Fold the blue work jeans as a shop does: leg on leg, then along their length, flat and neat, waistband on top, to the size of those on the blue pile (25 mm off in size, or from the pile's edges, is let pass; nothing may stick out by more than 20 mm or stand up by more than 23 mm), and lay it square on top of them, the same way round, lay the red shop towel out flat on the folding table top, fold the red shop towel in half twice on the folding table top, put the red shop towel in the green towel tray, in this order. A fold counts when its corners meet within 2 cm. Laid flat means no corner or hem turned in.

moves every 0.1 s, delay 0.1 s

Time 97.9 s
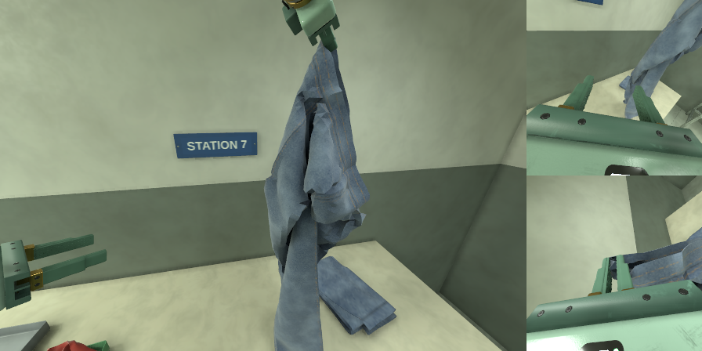C519 R536466361558535573520581445010e554479279 L423561317553527580583501444066e367534207 E488520

hold
hold
hold
hold
hold
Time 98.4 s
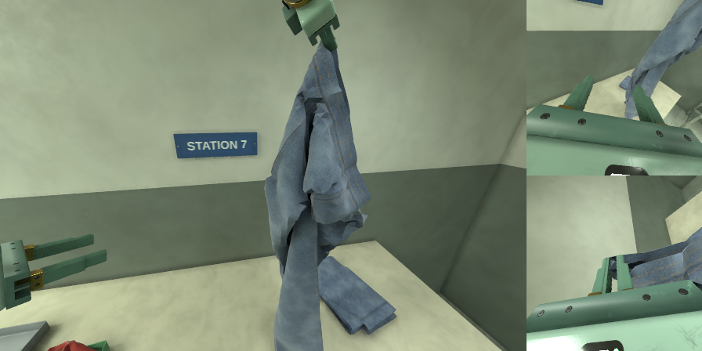C519 R536466361558535573520581445010e554479279 L423561317553527580583501444066e367534207 E488520

hold
hold
hold
hold
hold
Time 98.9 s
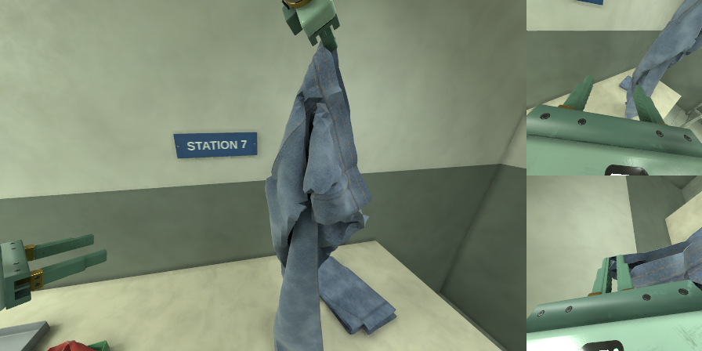C519 R536466361558535573520581445010e554479279 L423561317553527580583501444066e367534207 E488520

hold
hold
hold
hold
hold
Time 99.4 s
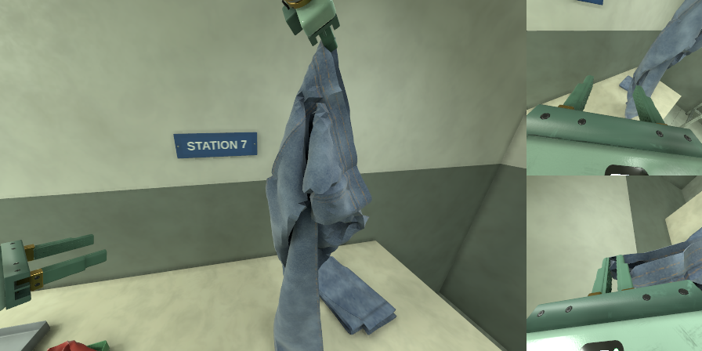C519 R536466361558535573520581445010e554479279 L423561317553527580583501444066e367534207 E488520

hold
hold
hold
hold
hold
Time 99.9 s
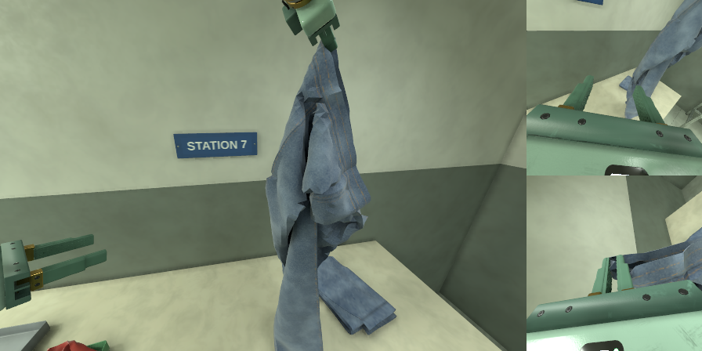C519 R536466361558535573520581445010e554479279 L423561317553527580583501444066e367534207 E488520

hold
hold
hold
hold
hold
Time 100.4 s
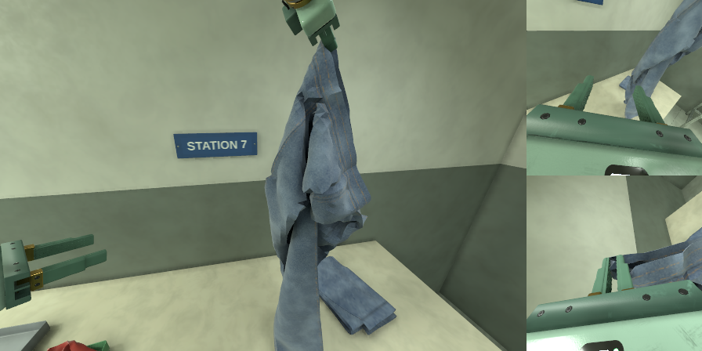C519 R536466361558535573520581445010e554479279 L423561317553527580583501444066e367534207 E488520

hold
hold
hold
hold
hold
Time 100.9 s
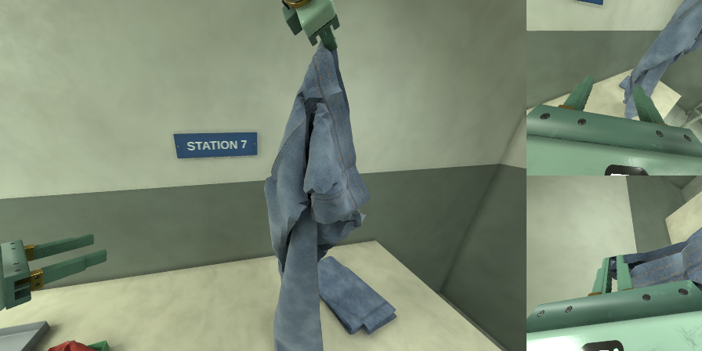C519 R536466361558535573520581445010e554479279 L423561317553527580583501444066e367534207 E488520

hold
hold
hold
hold
hold
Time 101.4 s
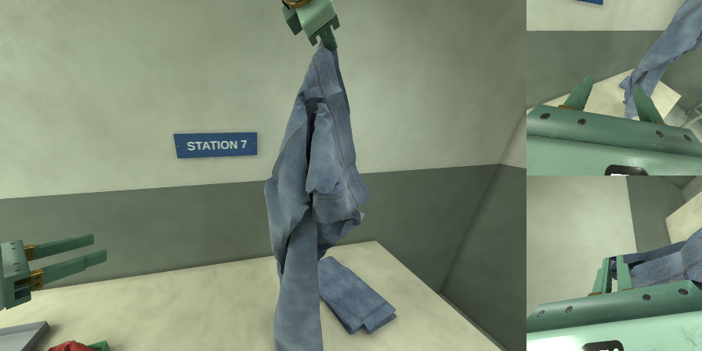C519 R536466361558535573520581445010e554479279 L423561317553527580583501444066e367534207 E488520

hold
hold
hold
hold
hold
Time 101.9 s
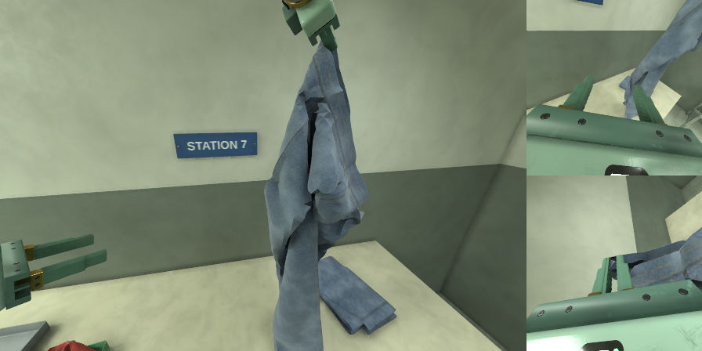C519 R536466361558535573520581445010e554479279 L423561317553527580583501444066e367534207 E488520

hold
hold
hold
hold
hold
hold
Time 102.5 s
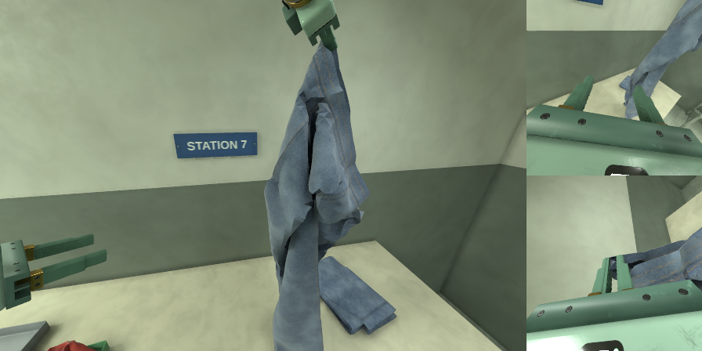C519 R536466361558535573520581445010e554479279 L423561317553527580583501444066e367534207 E488520

hold
hold
hold
hold
hold
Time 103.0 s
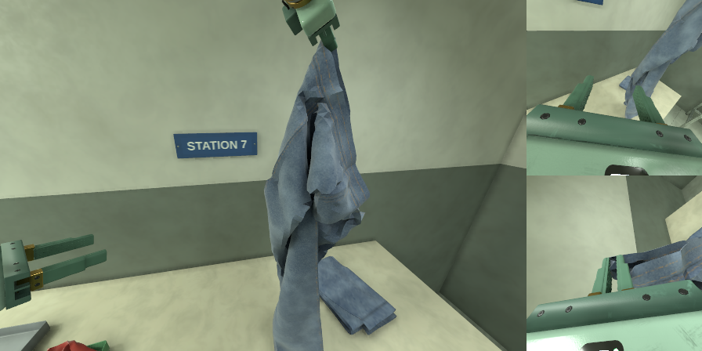C519 R536466361558535573520581445010e554479279 L423561317553527580583501444066e367534207 E488520

hold
hold
hold
hold
hold
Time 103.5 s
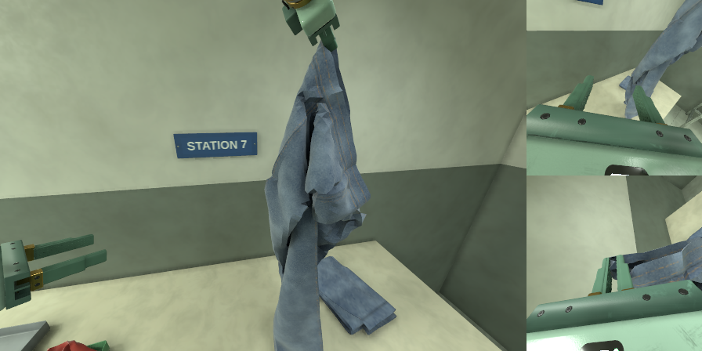C519 R536466361558535573520581445010e554479279 L423561317553527580583501444066e367534207 E488520

hold
hold
hold
hold
hold
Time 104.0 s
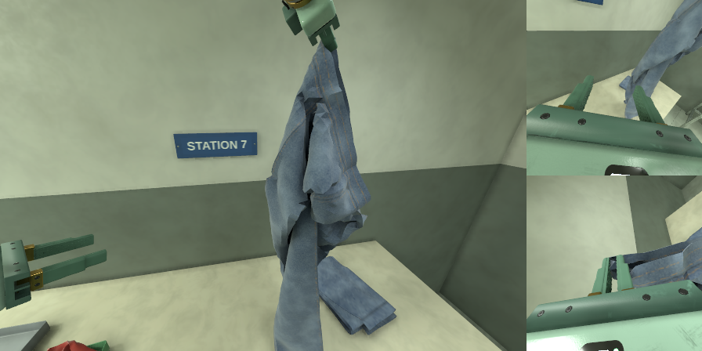C519 R536466361558535573520581445010e554479279 L423561317553527580583501444066e367534207 E488520

hold
hold
hold
hold
hold
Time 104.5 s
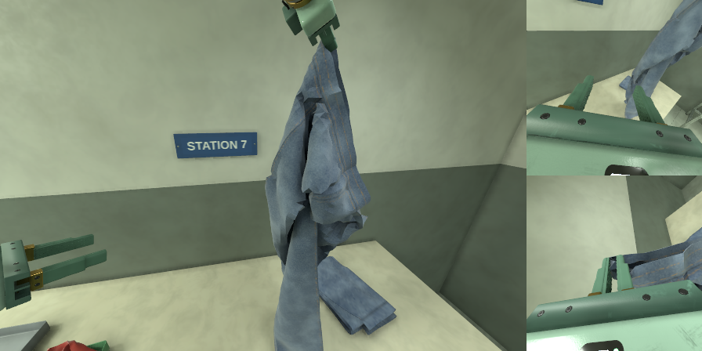C519 R536466361558535573520581445010e554479279 L423561317553527580583501444066e367534207 E488520

hold
hold
hold
hold
hold
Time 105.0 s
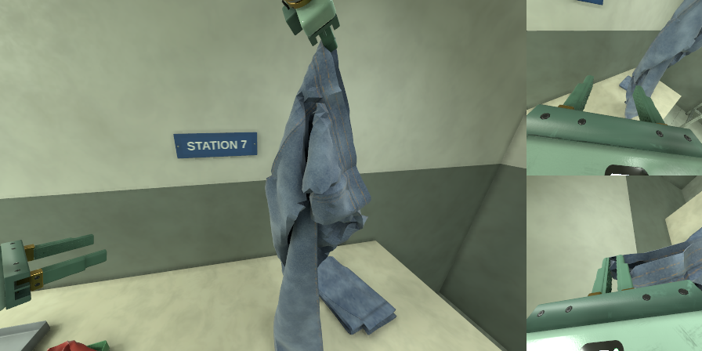C519 R536466361558535573520581445010e554479279 L423561317553527580583501444066e367534207 E488520

hold
hold
hold
hold
hold
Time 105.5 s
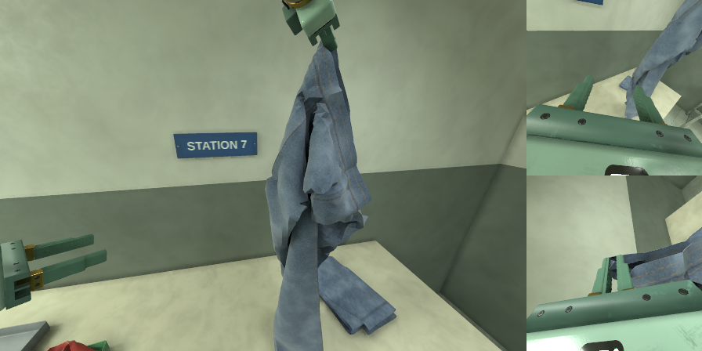C519 R536466361558535573520581445010e554479279 L423561317553527580583501444066e367534207 E488520

hold
hold
hold
hold
hold
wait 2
